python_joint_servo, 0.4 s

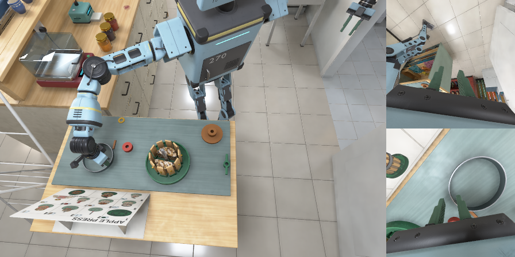R joints 62 97 -71 70 102 -71 -148, 266 -750 76, 0 0 -100, -87 -50 0, 28. L joints 60 118 -61 85 139 -85 -101, 233 640 248, 20 -44 -88, 92 38 2, 34. Torso joints 493. Base. Camera 766 -473 1051, -43 16 -89, 44 90 -4
right.servo_j([1.085, 1.688, -1.248, 1.216, 1.788, -1.232, -2.586])
right.gripper.move(0.028)
left.servo_j([1.044, 2.057, -1.062, 1.486, 2.424, -1.476, -1.755])
left.gripper.move(0.034)
torso.move(0.493)
base.move(0.000, 0.000, 0.000)

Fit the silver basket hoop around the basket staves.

right.servo_j([1.045, 1.631, -1.293, 1.157, 1.823, -1.155, -2.622])
